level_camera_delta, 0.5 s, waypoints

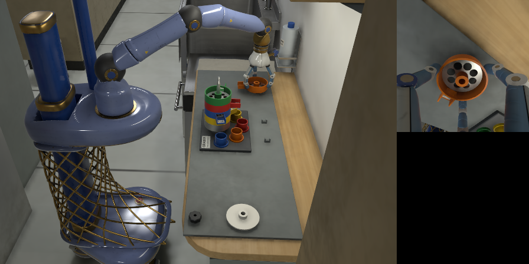R 259 830 1467, 0 100 0, 6 0 -100, 91, tips 0 -55 147, 45 26 147, -46 26 147. Base. Camera 1742, 0 60 80, 100 0 0

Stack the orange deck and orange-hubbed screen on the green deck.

R457438458500431500485t500508500i489493499m511494499 B500500500
